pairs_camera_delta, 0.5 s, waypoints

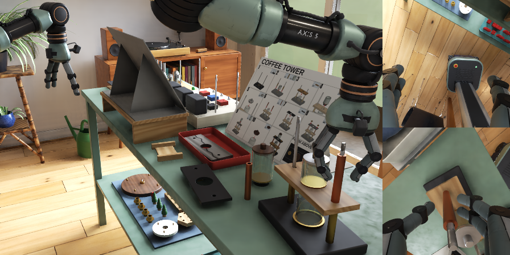R 284 84 739, -4 93 36, -99 -10 14, 34, tips 0 -27 146, 12 25 146, -12 24 147. L -425 -133 1290, 0 93 36, 77 23 -60, 126, tips 0 75 145, 12 -74 147, -12 -74 147. Base. Camera 525, 0 -93 -36

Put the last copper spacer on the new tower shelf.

R: position x=+0 y=-12 z=-4 grip=+14 thumb thumb_x=+0 thumb_y=-7 thumb_z=+0 index index_x=+0 index_y=+8 index_z=+0 middle middle_x=+0 middle_y=+7 middle_z=+0 | L: position x=+0 y=+0 z=+0 rotation rx=+0.0 ry=+0.0 rz=+0.0 | base forward=+0 left=+0 turn_left=+0.0
